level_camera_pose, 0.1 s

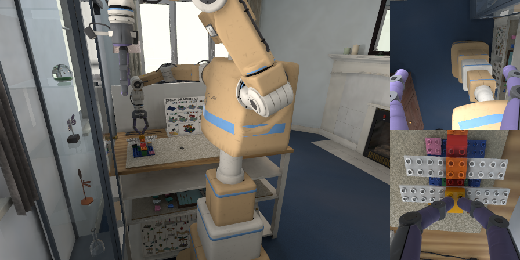R -342 502 1300, 0 100 0, -95 0 -30, 3, tips 0 -9 146, 0 11 147. L -184 95 592, -4 100 -1, -24 0 97, 126, tips 0 75 146, 0 -74 147. Base. Camera 641, 0 35 94, 100 1 0
R415626575500600500405500470003t500500500i500500500 L454524398496600499476500597126t500500500i500500500 B500500500

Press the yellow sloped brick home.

R415626575500600500405500470004t500499500i500499500
